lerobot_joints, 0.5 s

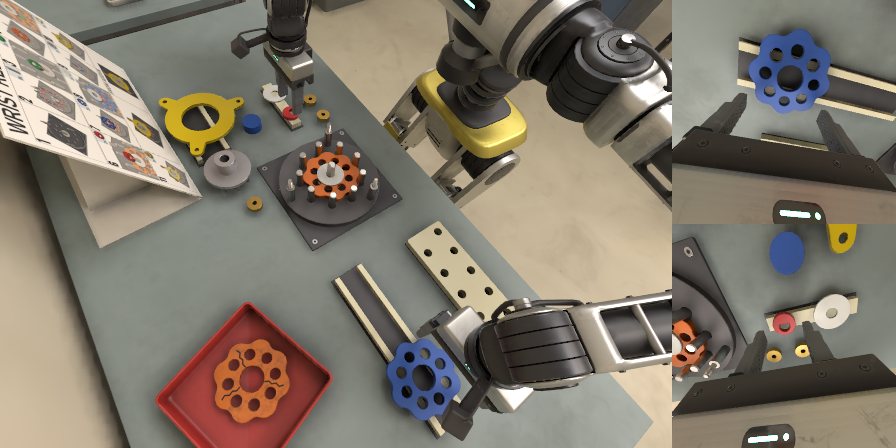R joints 94 43 -101 124 -92 81 -106, 348 -133 61, 0 0 -100, 12 -99 0, 51. L joints 78 91 -84 109 -92 85 -154, 345 448 62, 0 0 -100, 14 -99 0, 98. Torso joints 366. Base. Camera 547 384 566, -27 -37 -89, -89 45 8
{"right_j1.pos": 94.5, "right_j2.pos": 42.8, "right_j3.pos": -101.2, "right_j4.pos": 123.6, "right_j5.pos": -91.9, "right_j6.pos": 81.4, "right_j7.pos": -106.0, "right_grip.pos": 46, "left_j1.pos": 77.9, "left_j2.pos": 90.7, "left_j3.pos": -83.5, "left_j4.pos": 109.0, "left_j5.pos": -91.6, "left_j6.pos": 84.7, "left_j7.pos": -153.6, "left_grip.pos": 90, "t1.pos": 365.5, "forward.pos": 0.0, "left.pos": 0.0, "turn_left.pos": 0.0}

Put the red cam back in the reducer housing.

{"right_j1.pos": 91.0, "right_j2.pos": 42.2, "right_j3.pos": -103.5, "right_j4.pos": 122.6, "right_j5.pos": -96.4, "right_j6.pos": 78.9, "right_j7.pos": -106.1, "right_grip.pos": 46, "left_j1.pos": 77.9, "left_j2.pos": 90.7, "left_j3.pos": -83.5, "left_j4.pos": 108.9, "left_j5.pos": -91.6, "left_j6.pos": 84.7, "left_j7.pos": -153.6, "left_grip.pos": 90, "t1.pos": 365.5, "forward.pos": -0.1, "left.pos": 0.0, "turn_left.pos": 0.0}
